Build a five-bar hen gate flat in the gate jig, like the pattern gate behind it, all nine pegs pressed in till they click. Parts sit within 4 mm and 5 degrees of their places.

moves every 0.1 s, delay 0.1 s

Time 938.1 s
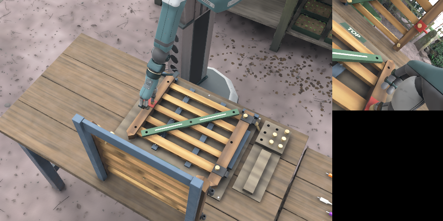C558 R479829464500600500441500419028t515525624i524568626m506568625e518700523

hold
hold
R502504503
R506494502499499501500t501502501
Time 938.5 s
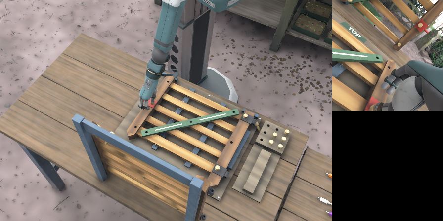C558 R480829464501600501441501419028t515525624i524568626m506568625e518700523

R523491495499495501500t501499501
R542492489499491501500
R552497485499490501500t500499500
R555501484500489500500
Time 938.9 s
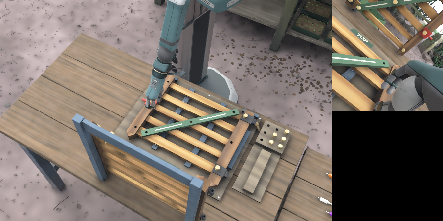C558 R486827463501600501445501416026t515527625i524568626m506568625e523696523

R557501484500488500500
R558501485500488500500
R558501485500489500500
R558501485500489499500
